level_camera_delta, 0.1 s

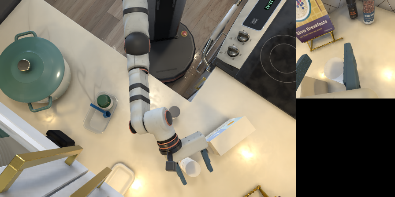R 113 725 -134, 39 38 -84, -90 0 -43, 78. Camera 936, 0 99 16, 100 0 0

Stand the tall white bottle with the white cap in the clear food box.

R507527504
